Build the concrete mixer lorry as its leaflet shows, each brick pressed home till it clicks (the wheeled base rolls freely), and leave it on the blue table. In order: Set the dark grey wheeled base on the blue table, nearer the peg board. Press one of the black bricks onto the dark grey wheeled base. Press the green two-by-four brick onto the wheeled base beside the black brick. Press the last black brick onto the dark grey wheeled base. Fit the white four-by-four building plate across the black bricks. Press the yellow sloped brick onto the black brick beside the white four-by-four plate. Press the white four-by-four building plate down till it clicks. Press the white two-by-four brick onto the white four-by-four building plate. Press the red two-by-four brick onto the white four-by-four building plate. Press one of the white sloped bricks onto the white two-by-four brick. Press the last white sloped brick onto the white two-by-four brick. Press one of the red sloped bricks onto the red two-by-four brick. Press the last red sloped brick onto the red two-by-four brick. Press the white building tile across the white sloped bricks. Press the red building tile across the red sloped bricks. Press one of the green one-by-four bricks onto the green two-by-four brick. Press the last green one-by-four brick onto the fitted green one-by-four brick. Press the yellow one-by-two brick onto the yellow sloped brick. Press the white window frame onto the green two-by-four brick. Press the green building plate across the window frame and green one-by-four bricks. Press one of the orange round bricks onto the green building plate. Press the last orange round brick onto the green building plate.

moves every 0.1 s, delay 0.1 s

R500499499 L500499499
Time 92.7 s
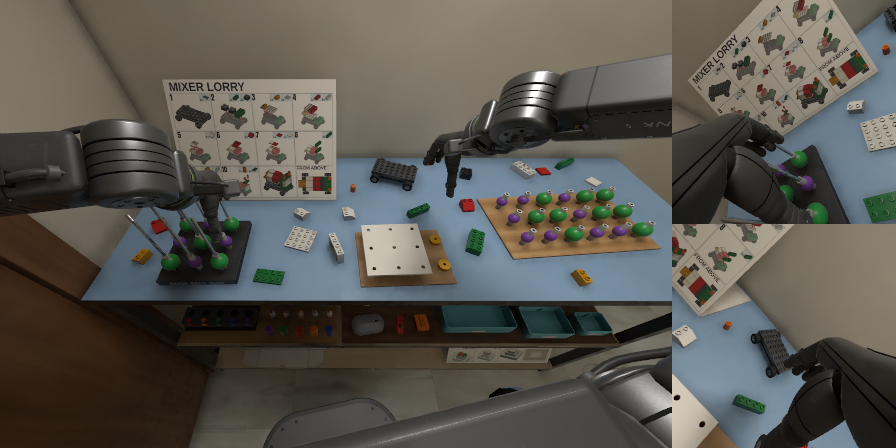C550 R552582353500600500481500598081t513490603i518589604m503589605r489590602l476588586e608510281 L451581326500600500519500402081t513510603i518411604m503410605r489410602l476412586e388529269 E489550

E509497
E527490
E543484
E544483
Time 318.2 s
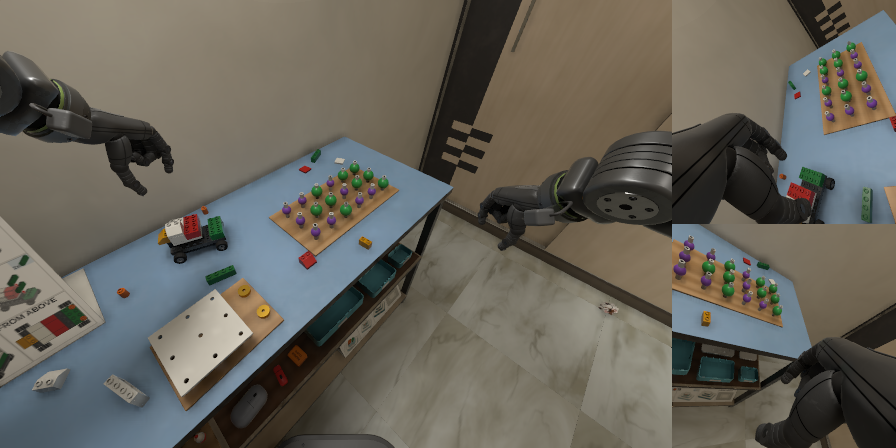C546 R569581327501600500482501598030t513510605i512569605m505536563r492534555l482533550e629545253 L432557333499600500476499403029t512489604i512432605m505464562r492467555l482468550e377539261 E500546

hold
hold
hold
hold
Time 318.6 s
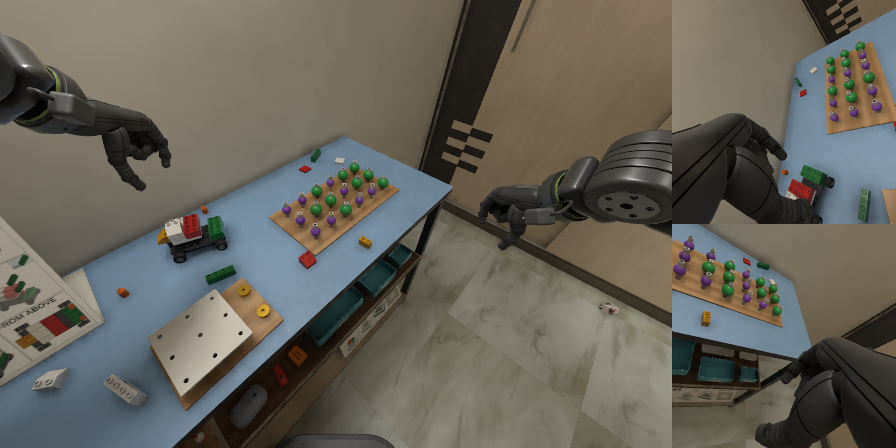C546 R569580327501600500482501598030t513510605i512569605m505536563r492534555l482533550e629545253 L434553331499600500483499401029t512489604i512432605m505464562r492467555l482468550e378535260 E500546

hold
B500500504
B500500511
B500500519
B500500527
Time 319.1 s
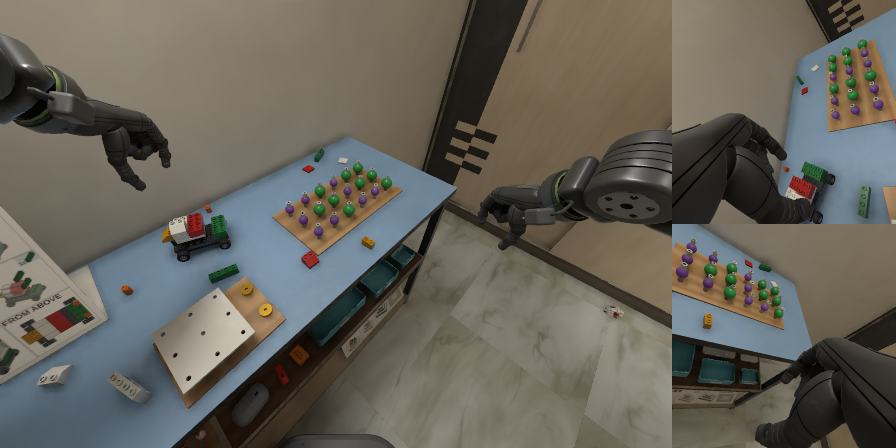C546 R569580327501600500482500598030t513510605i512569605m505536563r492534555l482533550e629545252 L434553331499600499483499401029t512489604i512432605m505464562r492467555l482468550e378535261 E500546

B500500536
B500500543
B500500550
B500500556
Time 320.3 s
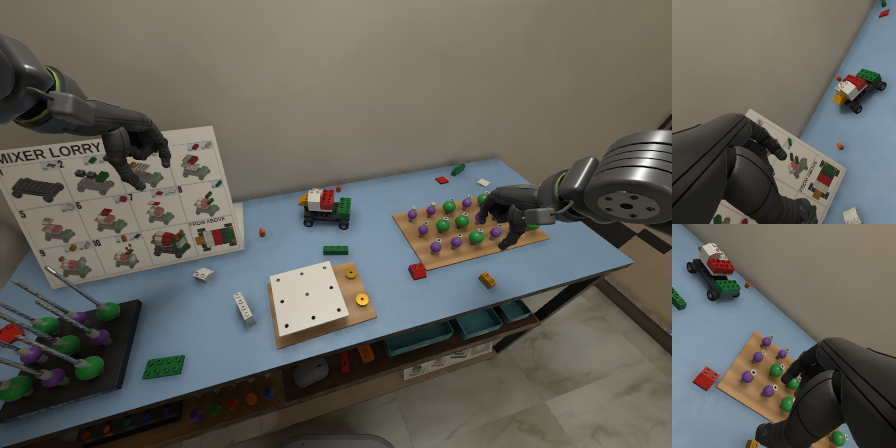C546 R569580327501600500482501598030t513510605i512569605m505536563r492534555l482533550e630545249 L434553331499600499483499402029t512489604i512432605m505464562r492467555l482468550e379535264 E500546

B500500587
B500500586
B499500585
B499500583
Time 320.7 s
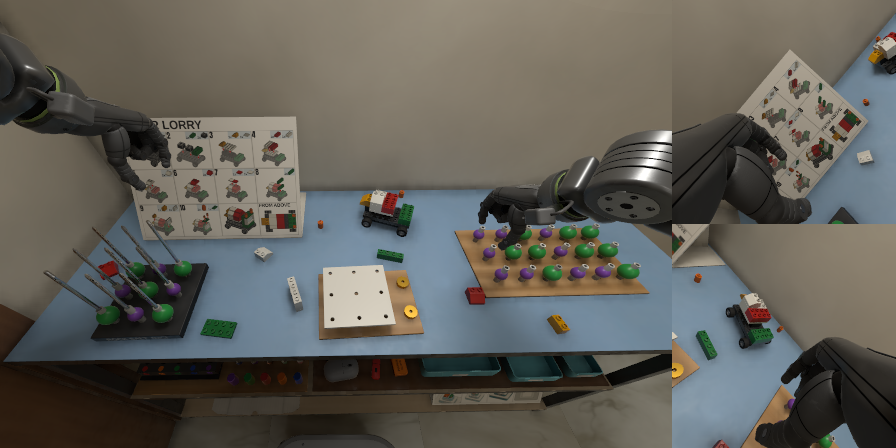C546 R569580327501600500482501598030t513510605i512569605m505536563r492534555l482533550e630545249 L434553331499600499483499402029t512489604i512432605m505464562r492467555l482468550e379535264 E500546

B500499581
B500499577
B500500573
B500500568
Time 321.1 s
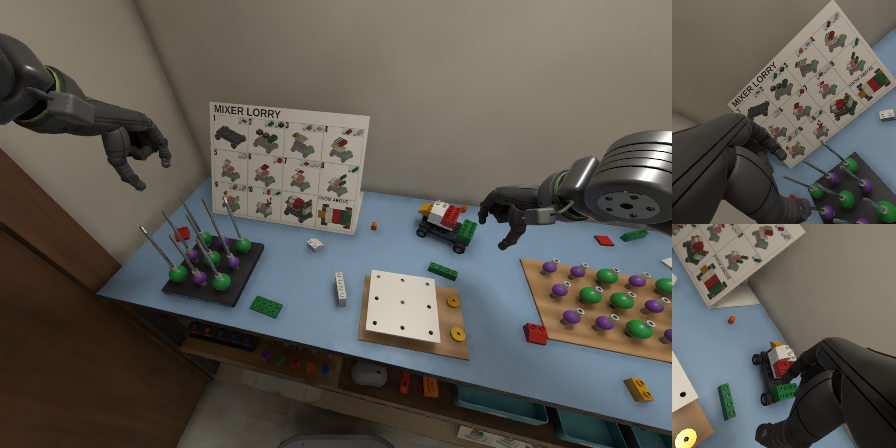C546 R569580327501600499482501598030t513510605i512569605m505536563r492534555l482533550e629545250 L434553331499600499483499402029t512489604i512432605m505464562r492467555l482468550e379535264 E500546

B500500562
B500500556
B500500549
B500500542
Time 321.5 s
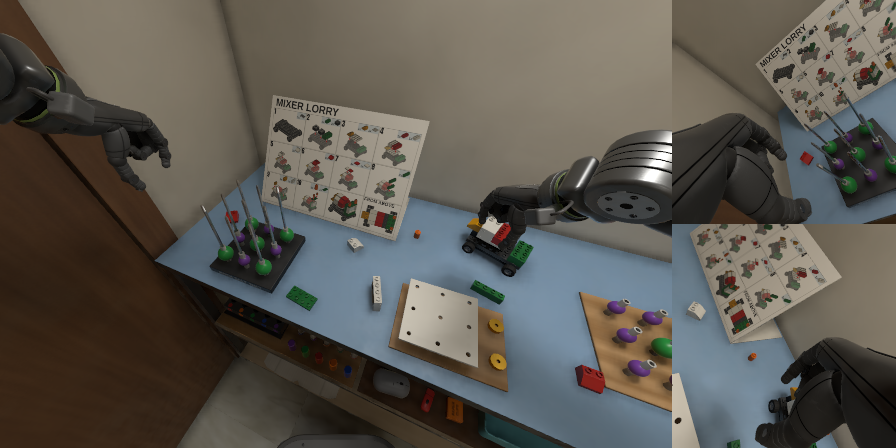C546 R569580327501600500482501598030t513510605i512569605m505536563r492534555l482533550e629545251 L434553331499600500483499402029t512489604i512432605m505464562r492467555l482468550e378535263 E500546

B500500535
B500500527
B500500519
B500500511
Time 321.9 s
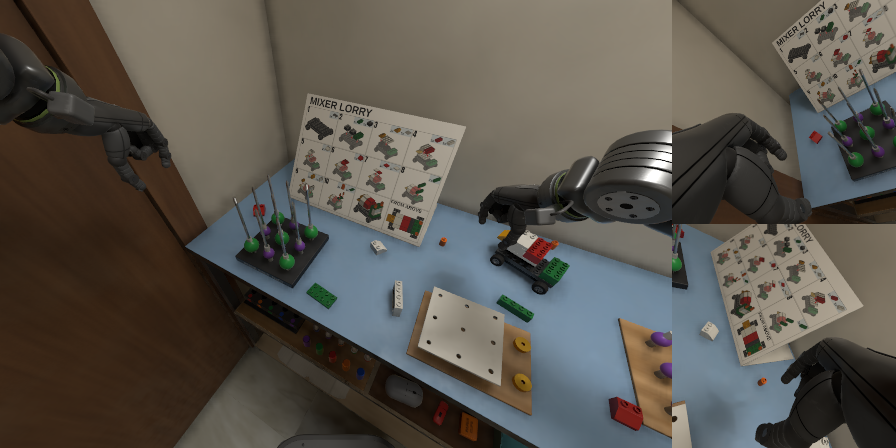C546 R569580327501600500482501598030t513510605i512569605m505536563r492534555l482533550e629545252 L434553331499600500483499402029t512489604i512432605m505464562r492467555l482468550e378535261 E500546

hold
hold
hold
R486512509500497500500
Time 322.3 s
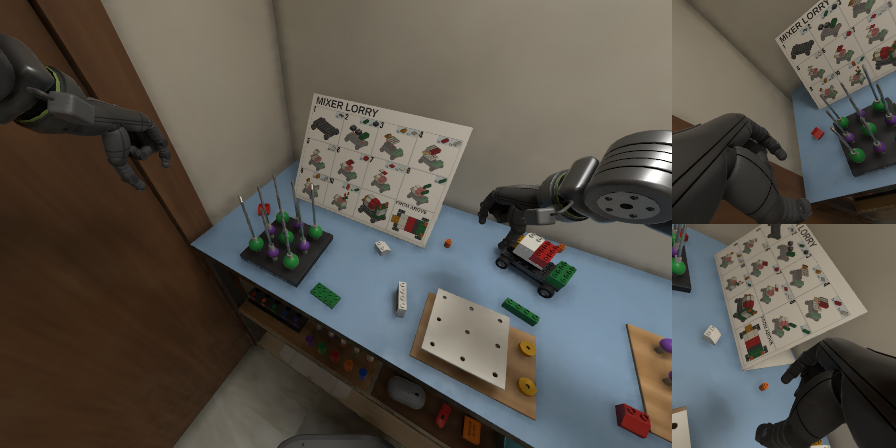C546 R569580327501600500482501598030t513510605i512569605m505536563r492534555l482533550e629545253 L434553331499600499483499402029t512489604i512432605m505464562r492467555l482468550e377535260 E500546

R472524520500495500500
R460535529500493500500
R456539533500492500500
R454541533501491501500
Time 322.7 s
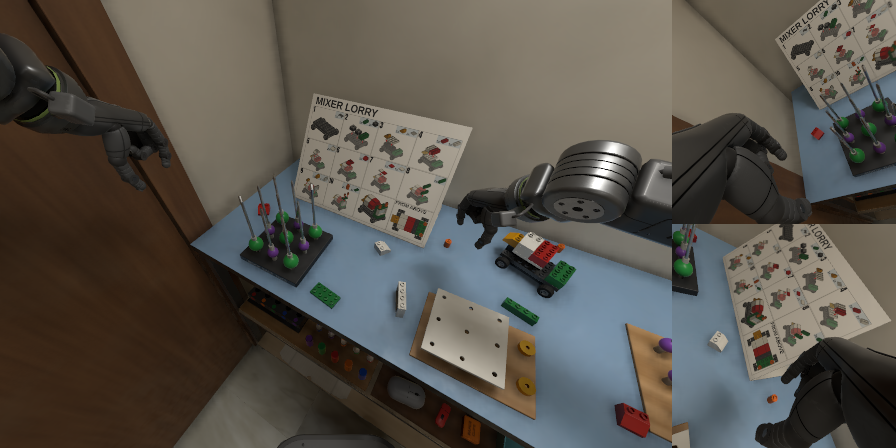C546 R561587333501600499478501597030t513510605i512569605m505536563r492534555l482533550e626543261 L434553331499600500483499401029t512489604i512432605m505464562r492467555l482468550e377535261 E500546

R454541532501491501500
R454541532501491501500e468504553
R454541532501491501500e465506551
R455540532501492501500e461509549
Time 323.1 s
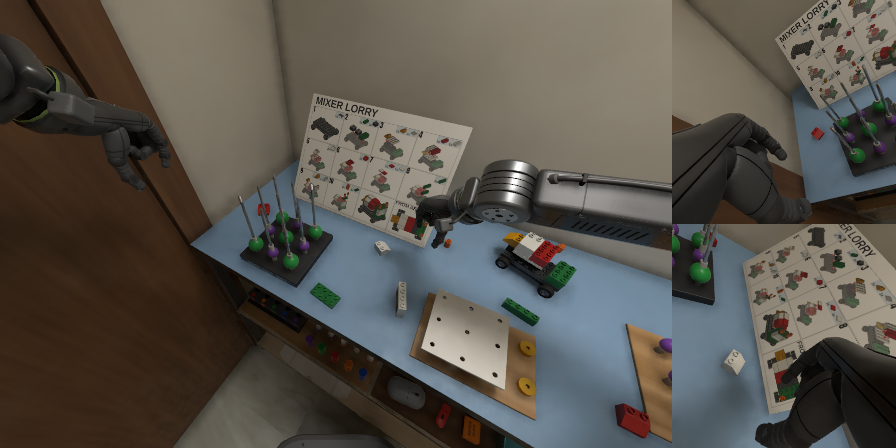C546 R547600343501600499469502595030t513510605i512569605m505536563r492534555l482533550e618543278 L434553331499600500483499401029t512489604i512432605m505464562r492467555l482468550e378536260 E500546

R457538530502492501500
R463533526502493501500
R471526521502494501500
R481517513
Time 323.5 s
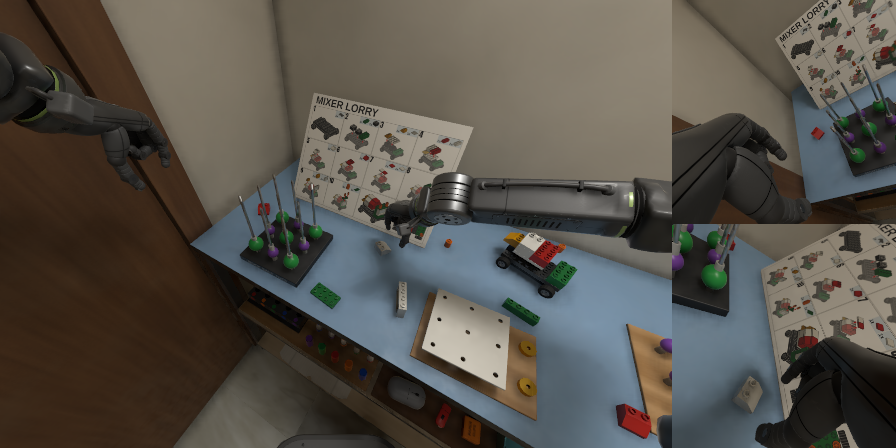C546 R534612352500600499461501592030t513510605i512569605m505536563r492534555l482533550e607546292 L434553331499600499483499401029t512489604i512432605m505464562r492467555l482468550e378535260 E500546

R490508507
hold
hold
R500500500500500500500
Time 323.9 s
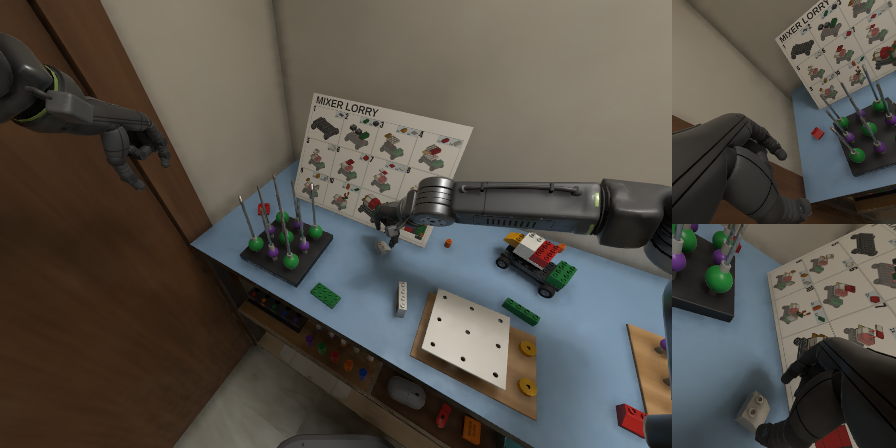C546 R531615355500600500459500591030t513510605i512569605m505536563r492534555l482533550e602548296 L434553331499600500483499402029t512489604i512432605m505464562r492467555l482468550e378535260 E500546

hold
hold
hold
R502507499
R502515498
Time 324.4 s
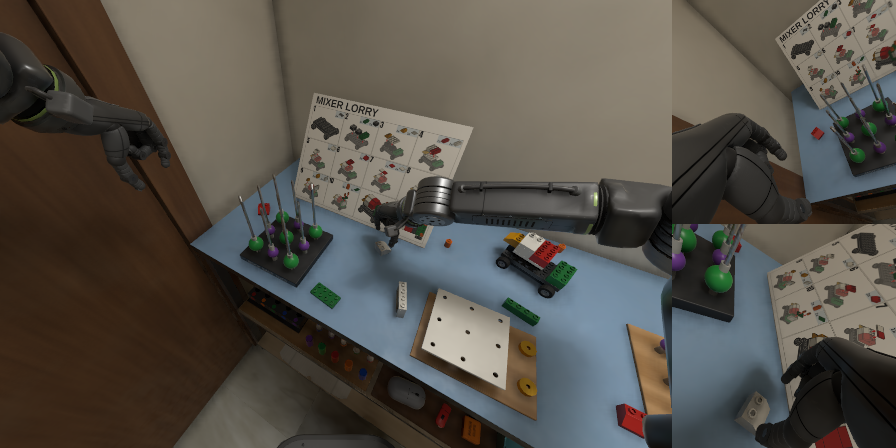C546 R531615355500600500459500591030t513510605i512569605m505536563r492534555l482533550e602548296 L434553331499600499483499402029t512489604i512432605m505464562r492467555l482468550e378535260 E500546

R502523498
R501525499
R501521499
R501516499
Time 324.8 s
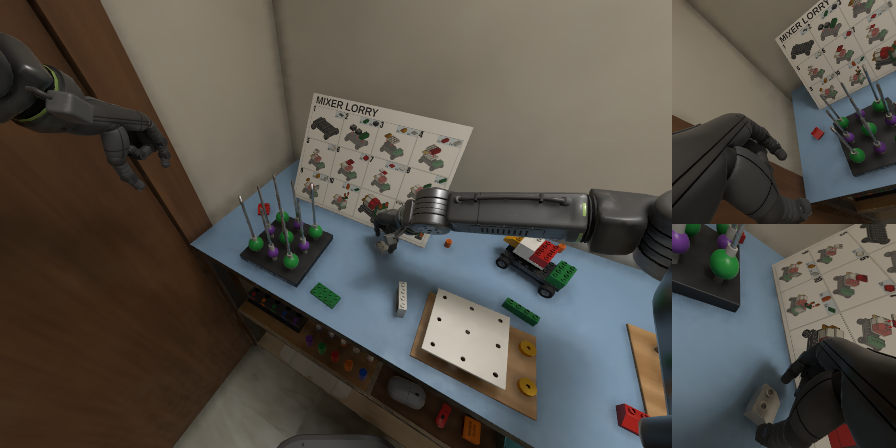C546 R531621355500600500459500591030t513510605i512569605m505536563r492534555l482533550e602551296 L434553331499600499483499402029t512489604i512432605m505464562r492467555l482468550e378535260 E500546

hold
hold
hold
R500500499
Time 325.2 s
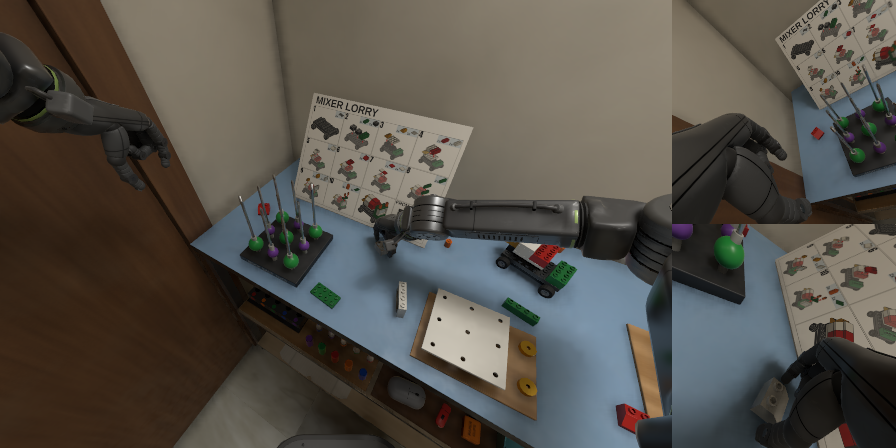C546 R531625355500600500459500591030t513510605i512569605m505536563r492534555l482533550e601554297 L434553331499600499483499402029t512489604i512432605m505464562r492467555l482468550e378535260 E500546

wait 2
Rt500505500i500495500
hold
Rt500505500i500495500
Rt500504500i500495500
Rt500504500i500495500
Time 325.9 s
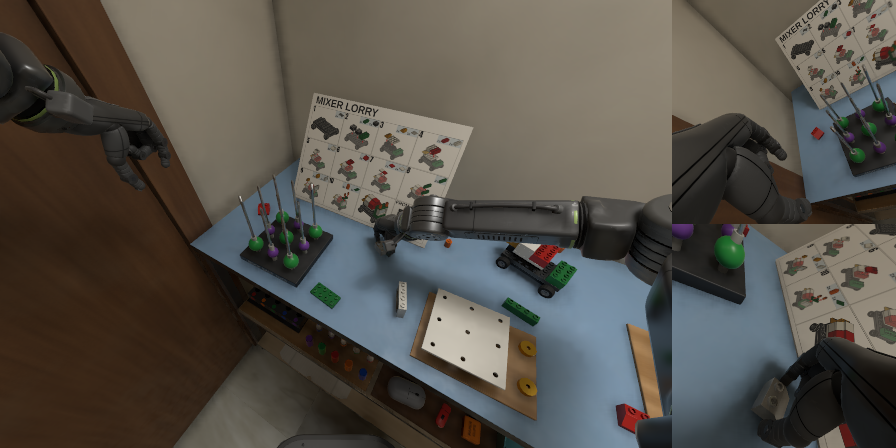C546 R531625355500600500459500591024t513514605i512565605m505536563r492534555l482533550e601554297 L434553331499600499483499402029t512489604i512432605m505464562r492467555l482468550e378535260 E500546

Rt500504500i500495500
Rt500504500i500495500
Rt500504500i500495500
Rt500504499i500496499
Rt500510498i501490498m500500498r500500499l500500498
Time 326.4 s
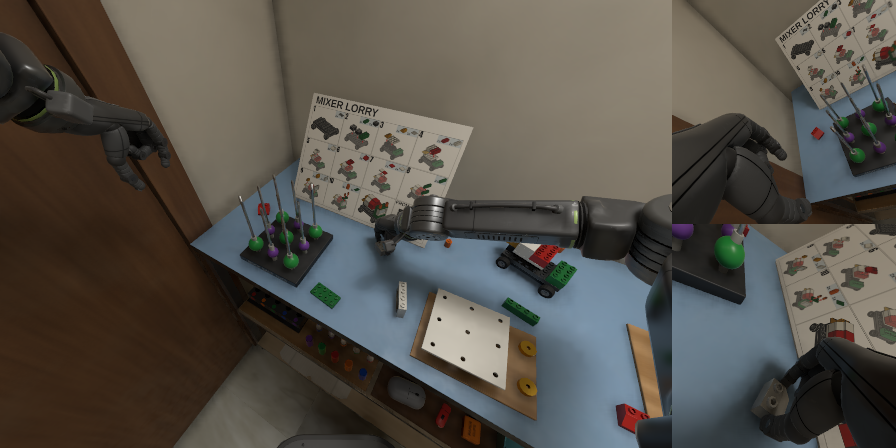C546 R531625355500600500459500591017t513518605i512559606m505536563r492534555l482533550e601554297 L434553331499600499483499402029t512489604i512432605m505464562r492467555l482468550e378535260 E500546

Rt501516496i502484495m500500497r500500497l501500498
Rt501516496
Rt502518495i503483495m500500497l501501498
Rm500500497r500500498
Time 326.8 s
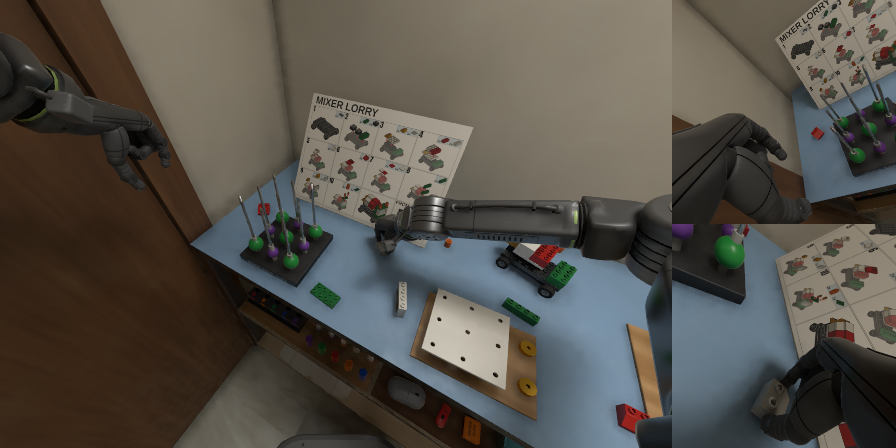C546 R531625355500600500459500591016t512519604i512558605m505536560r492534553l483533548e601554297 L434553331499600499483499402029t512489604i512432605m505464562r492467555l482468550e378535260 E500546

Rr500500498l500500498
R500498499m500500497r500500498l500500498
R500495499
R500481499m500500497r500500498l500500498e501487499 Le500500501
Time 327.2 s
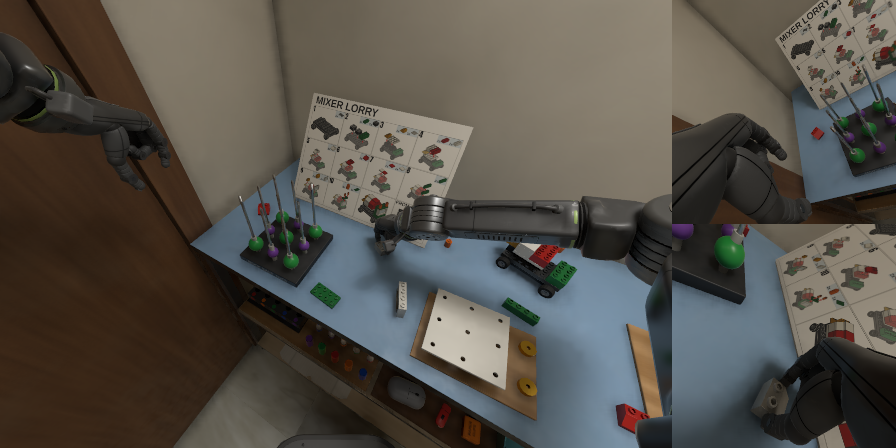C546 R531625355500600500459500591015t513520604i514558605m505537556r492534551l482533546e601554297 L434553331499600499483499402029t512489604i512432605m505464562r492467555l482468550e378535260 E500546

R501461499500499500500e503476497
R501442499500498500500e504467495
R500430499500496500500m500501498r500501498l500501499e506465492
R507429498500496500500e510466487
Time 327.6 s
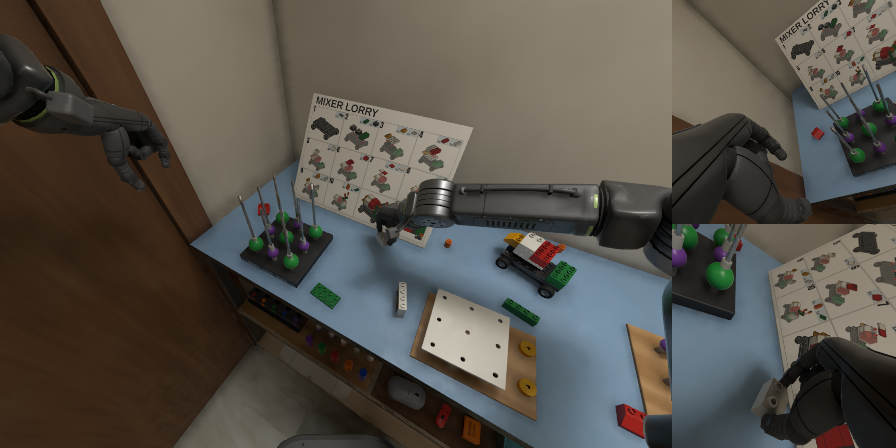C546 R531613355500600500458500591015t513520604i514558605m505537554r492534549l482533544e602548296 L434553331499600500483499402029t512489604i512432605m505464562r492467555l482468550e378536260 E500546

R519433497500495500500e516470480
R535444496500495500500
R553459495500495500500r499501499l500501499
R565474494500496500500
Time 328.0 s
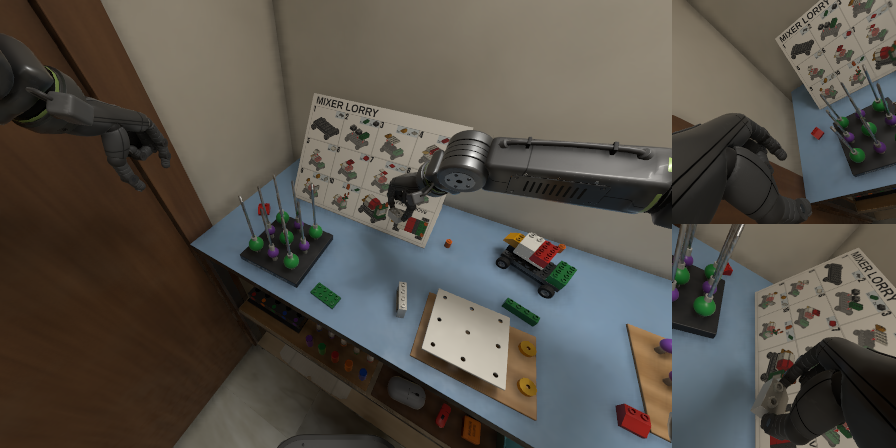C546 R537593355500600501453500588016t513520604i514558605m505538553r492535547l482534544e607539290 L434553331499600499483499402029t512489604i512432605m505464562r492467555l482468550e378536260 E500546

R572486494500496500500
R574494494500496500500
R575497494500496500500e526512461
R575499494500496500500e523511461
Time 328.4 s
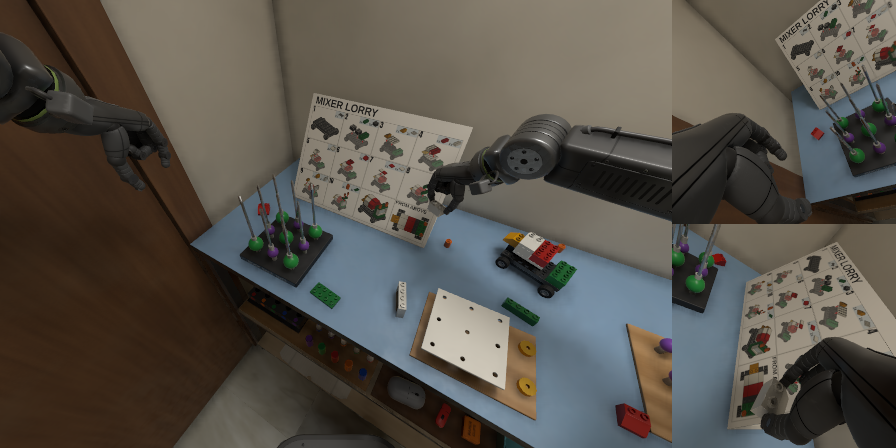C546 R559589353500600501449499586016t513520604i514558605m505538553r491535547l482535543e618540277 L434553331499600500483499402029t512489604i512432605m505464562r492467555l482468550e377536260 E500546

R575499494500496500500
R575500493500495500500
R576500493500495500500t503517496i501483495r500501500
R576501493500495499500
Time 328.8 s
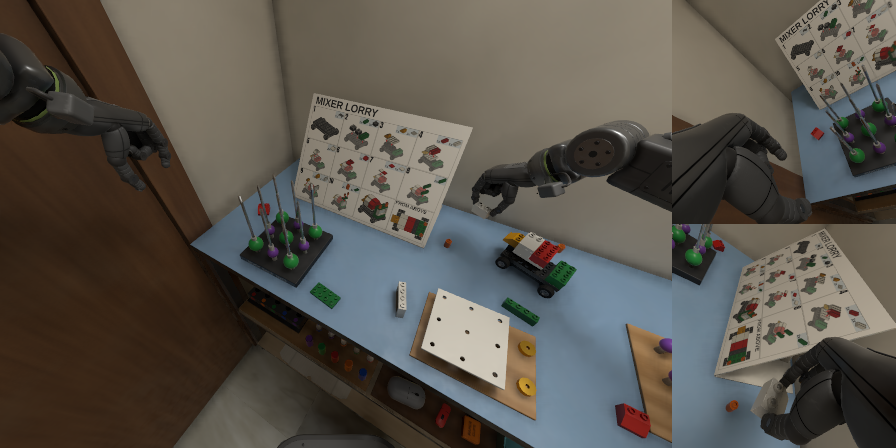C546 R582589352499600501445499584016t513520604i514558605m505538553r491535547l482535543e625544266 L434553331499600500483499402029t512489604i512432605m505464562r492467555l482468550e377536260 E500546

R575503494500496499500
R571509494500496499500
R566518494500496499500
R552526495500496500500
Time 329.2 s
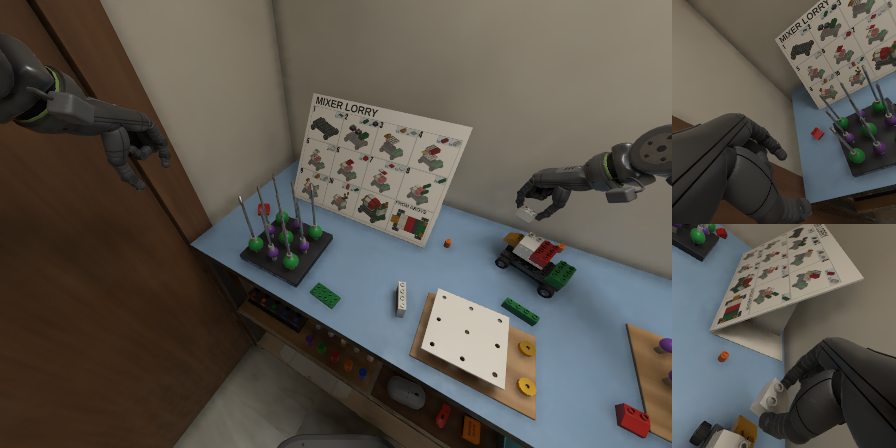C546 R602590351499600501442499581016t514519605i512558605m505538553r491536547l482535543e627548259 L434553331499600500483499402029t512489604i512432605m505464562r492467555l482468550e377536260 E500546

R535533496500497499500
R519530497500498499500
Rt500517495
R502509499
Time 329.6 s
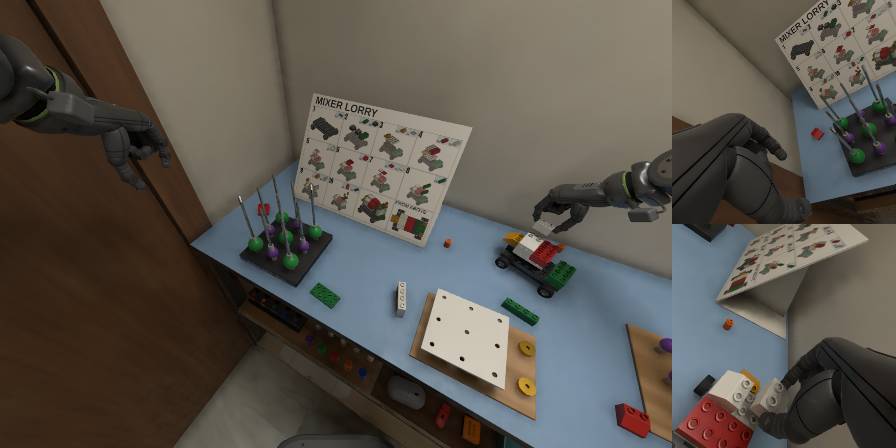C546 R616600349499600500438499579016t515519605i512558605m505538553r491536547l482535543e627550259 L434553331499600499483499402029t512489604i512432605m505464562r492467555l482468550e377536260 E500546

hold
hold
hold
hold
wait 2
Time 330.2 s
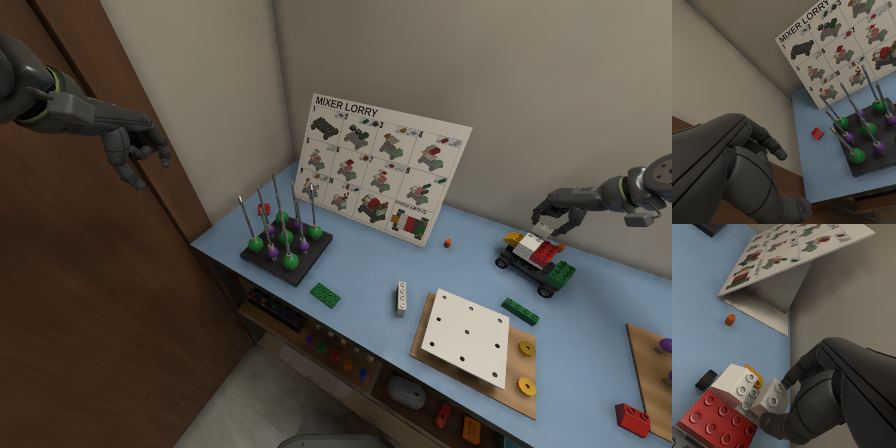C546 R617601349500600501438500579016t514519604i512558605m505538553r491536547l482535543e627551259 L434553331499600499483499402029t512489604i512432605m505464562r492467555l482468550e377536260 E500546

R499499499t499517495i503483495
hold
R499499500
hold
hold
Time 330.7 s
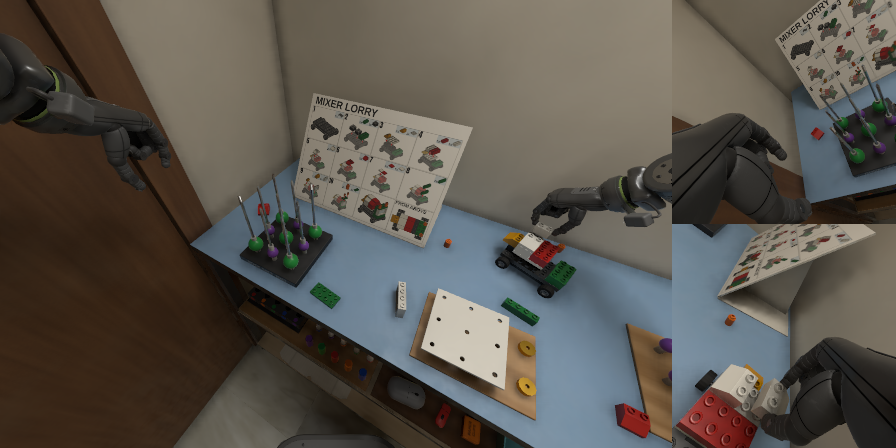C546 R616601350500600501438500579016t512519604i513558605m505538553r491536547l482535543e627551259 L434553331499600499483499402029t512489604i512432605m505464562r492467555l482468550e377536260 E500546

R499499499
hold
hold
R497502497500501501500
R496506495499503502500
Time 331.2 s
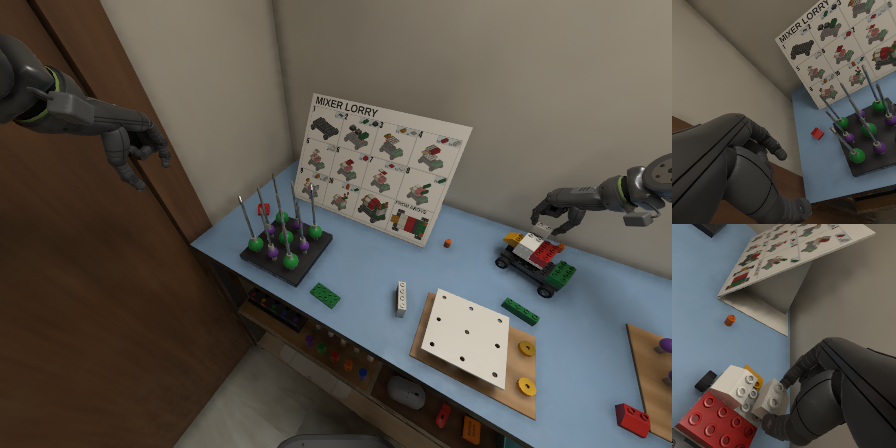C546 R616601350500600501438500579016t512519604i513558605m505538553r491536547l482535543e627551259 L434553331499600499483499402029t512489604i512432605m505464562r492467555l482468550e377536260 E500546

R495508494t502517496
R495507495
R496505496
hold
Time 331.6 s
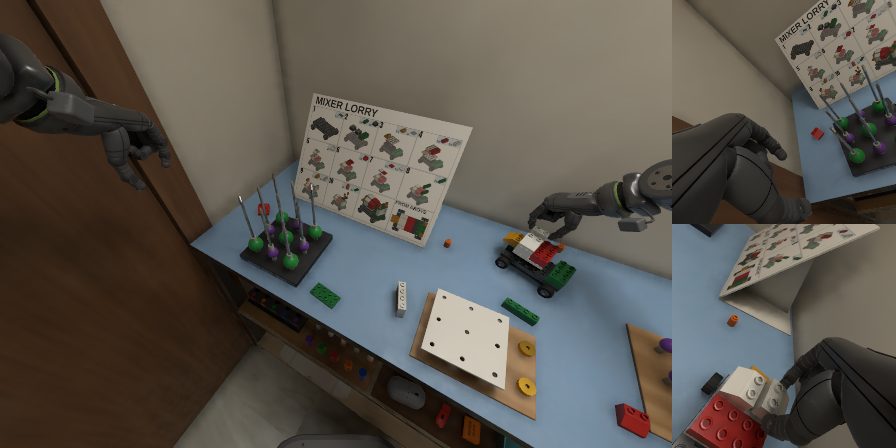C546 R615603348498600500440499580016t512519604i513558605m505538553r491536547l482535543e628551258 L434553331499600499483499402029t512489604i512432605m505464562r492467555l482468550e377536260 E500546

R498502498
hold
R499502499e499497502
R499502499
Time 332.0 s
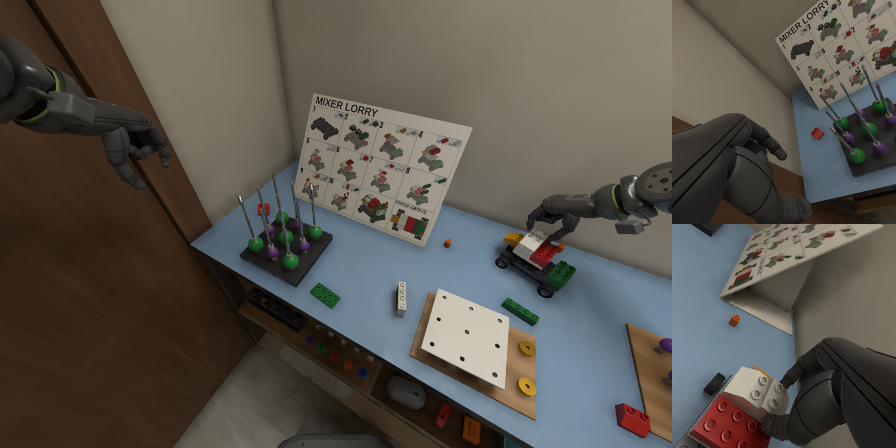C546 R615604348498600500441499580016t512519604i513558605m505538553r491536547l482535543e628551257 L434553331499600499483499402029t512489604i512432605m505464562r492467555l482468550e377536260 E500546

R499504499
R499505499t503517495
hold
hold
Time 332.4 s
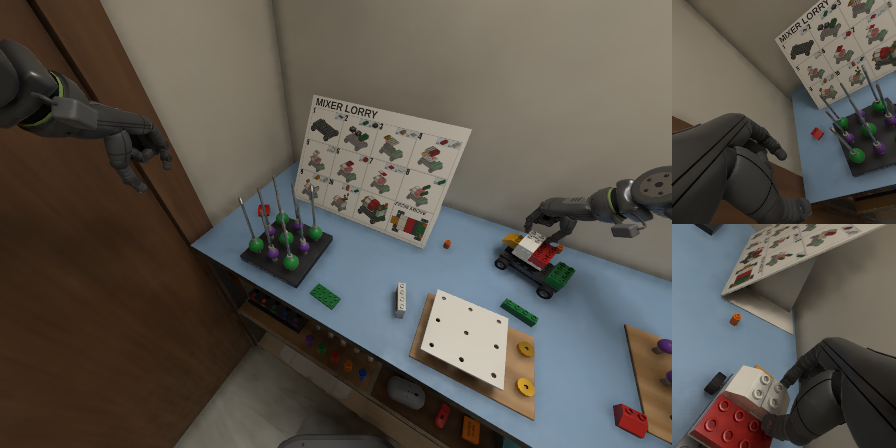C546 R614606348498600500441499580016t512519604i513558605m505538553r491536547l482535543e628552258 L434554331499600499483499402029t512489604i512432605m505464562r492467555l482468550e377536260 E500546

hold
hold
R500503499t505525492i504476491
R500504499t505529490i505472489
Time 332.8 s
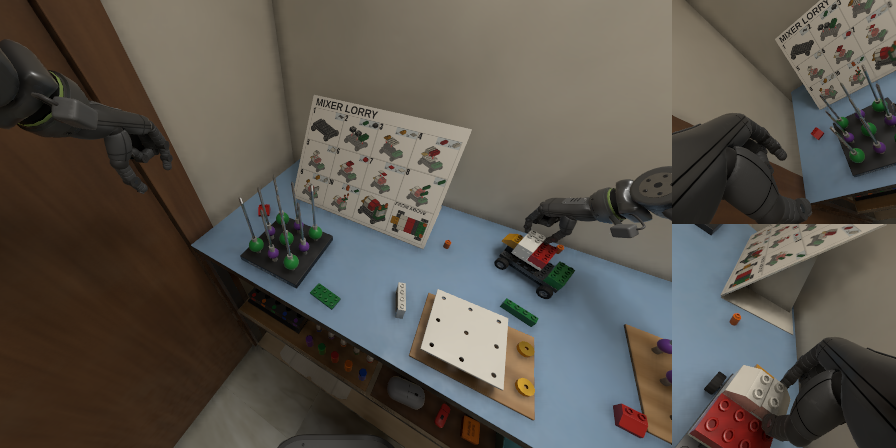C546 R615607348498600500441499580016t512519604i513558605m505538553r491536547l482535543e628552258 L434554331499600500483499402029t512489604i512432605m505464562r492467555l482468550e377536260 E500546

R500505499i504472488
R499506498i504472488
R500508498t505530489
R500510499
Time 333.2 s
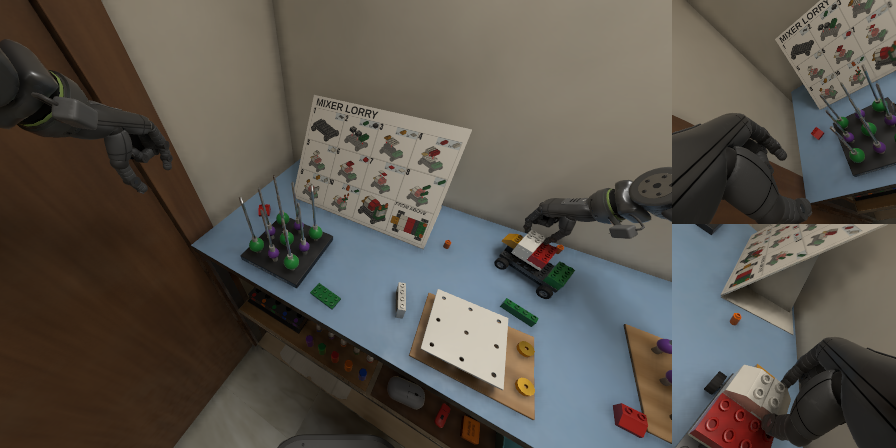C546 R615607349498600500440499580015t512519604i512557605m505538553r491536547l482535543e628552258 L434554331499600500483499402029t512489604i512432605m505464562r492467555l482468550e378536261 E500546

hold
hold
hold
hold
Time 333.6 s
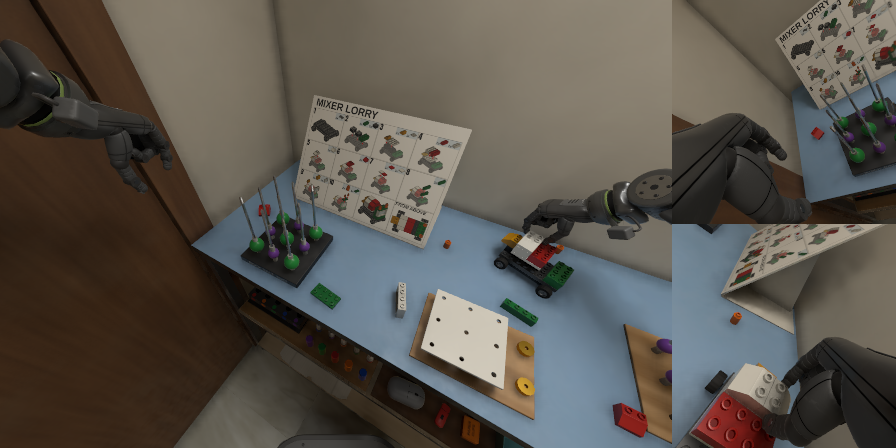C546 R615608349498600500440499580015t512520604i512557605m505538553r491536547l482535543e628552259 L434554331499600500483499402029t512489604i512432605m505464562r492467555l482468550e378536261 E500546

hold
hold
R501503498t503515496i502485496
R501499498t501500500i500499500
R501498498t500499500i500501500
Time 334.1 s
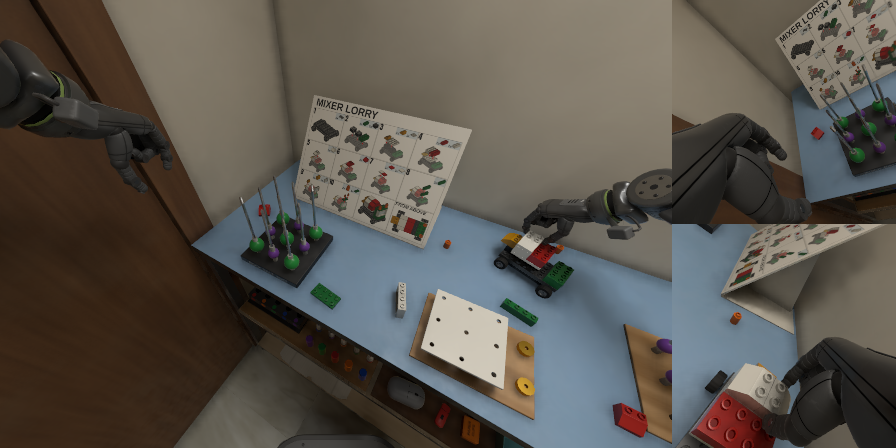C546 R615608349498600500440499580015t512520604i512558605m505538553r491536547l482535543e628552259 L434554331499600500483499402029t512489604i512432605m505464562r492467555l482468550e378536261 E500546

Rt500499500i500502500
Rt500499500i500502500
R499495499t500498500i500502500
R499488499t500491500i500509500m500499504r500499503l500498502
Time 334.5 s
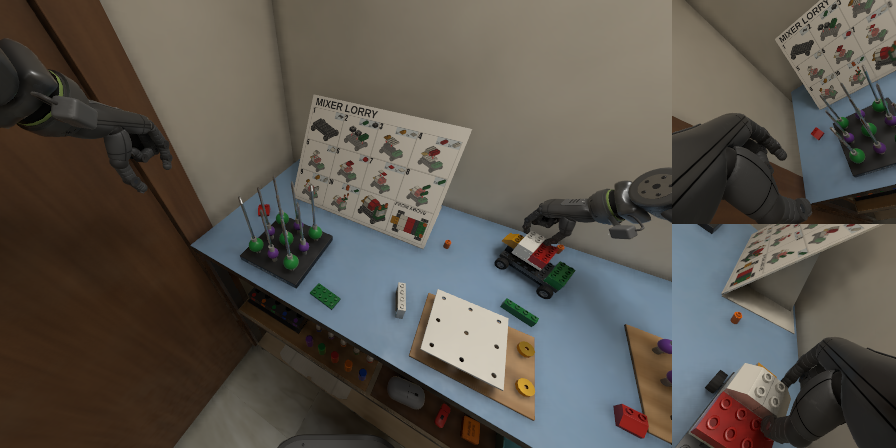C546 R614607348498600499440499580019t512517604i512560605m505538553r491536547l482535543e627552258 L434554331499600499483499402029t512489604i512432605m505464562r492467555l482468550e377536260 E500546

R499479498t501492500m500499506l500499502
R497468492500504500500t501494500i501506500m500498506r500498506l501498505
R495461484500510500500t501498500m500500505l500500503
R491462474500516500500m500500504r500500503
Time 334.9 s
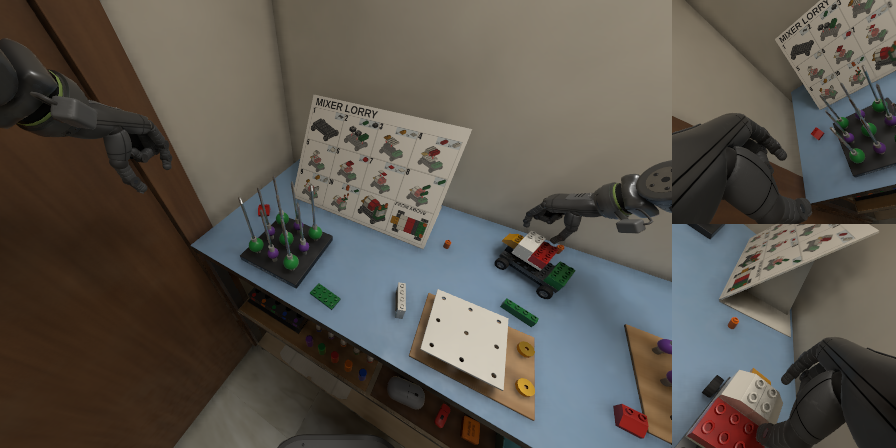C546 R614602348498600500441499581030t512510604i512569605m505536558r492535550l482534545e628551257 L434554331499600499483499402029t512489604i512432605m505464562r492467555l482468550e377536260 E500546

R488467466500520500500m500501503r500500502l500500501
R486473461500523500500r500500502l500500501e506509456
R486477459500524499500t500501500e504512456
R485480457500525499500l500500501e502515458 Le501502502
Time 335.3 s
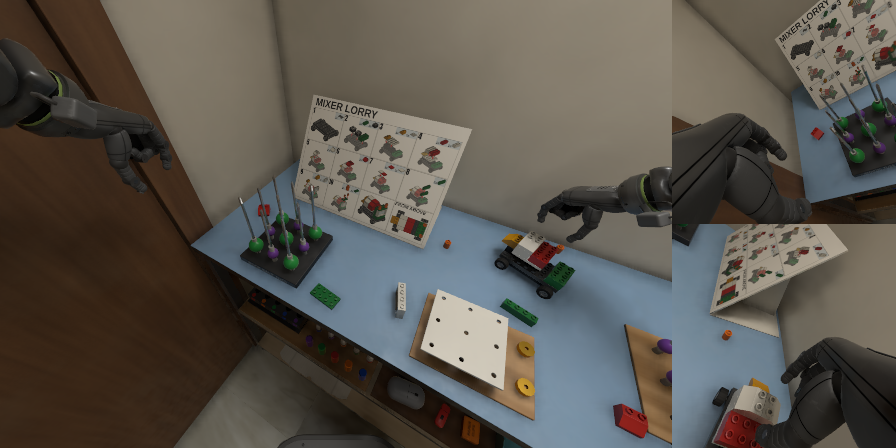C546 R611591339499600500457499590031t513509604i513569605m505537562r492534554l482533548e630551245 L434554331499600499483499402029t512489604i512432605m505464562r492467555l482468550e377536260 E500546

R485481457500525500500r500500501e500514461
R484481456500525500500l501500501e498514465
R484482456499525500500
R485483457499524500500
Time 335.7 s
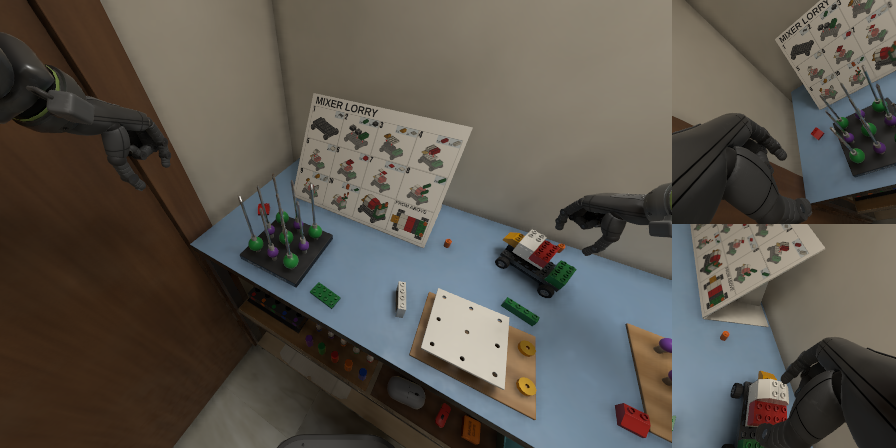C546 R607584326500600501483499599030t513510604i513569605m505537562r492534555l482533549e631555232 L434553331499600499483499402029t512489604i512432605m505464562r492467555l482468550e377536261 E500546

R486484459499523500500e497505475
R488486465499520500500l500499501e498499478
R490489471499516500500e498495483
R493493481499510500500e498494492
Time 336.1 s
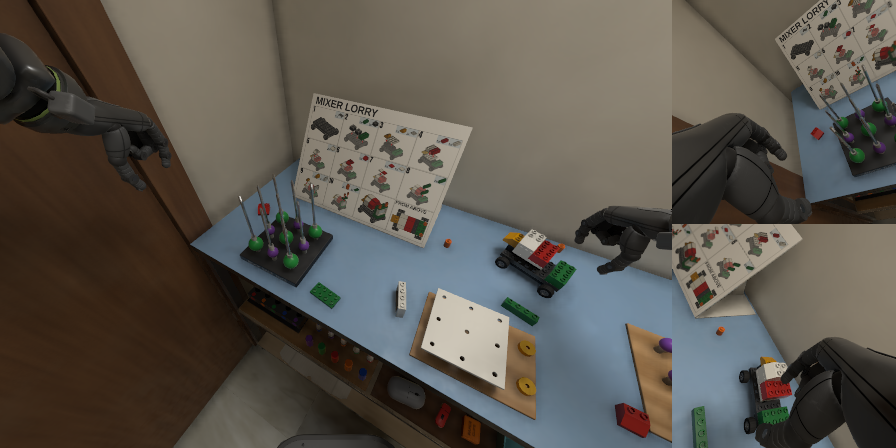C546 R602579313500600501508499600030t513510604i513569605m505537562r492534555l482533549e629557223 L434553331499600499483499402029t512489604i512432605m505464562r492467555l482468550e378536261 E500546

hold
hold
hold
hold
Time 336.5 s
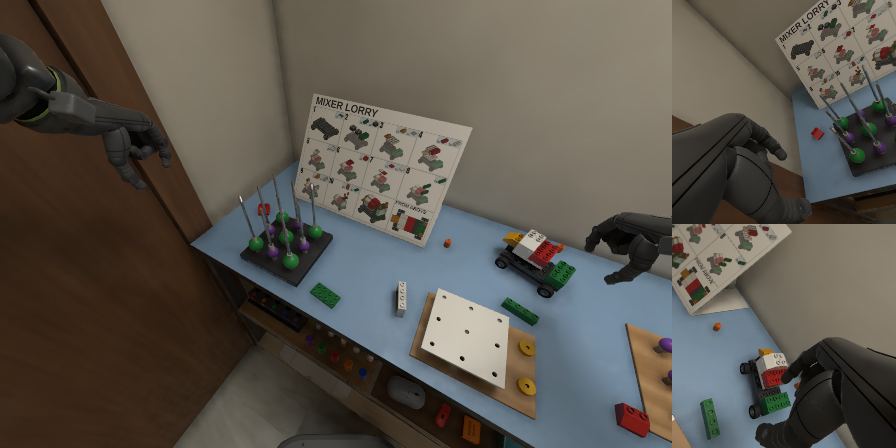C546 R601578309500600500517500599030t513510604i513569605m505537562r492534555l482533550e629556221 L434553331499600499483499402029t512489604i512432605m505464562r492467555l482468550e377536261 E500546

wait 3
R500500498
hold
hold
R500499499
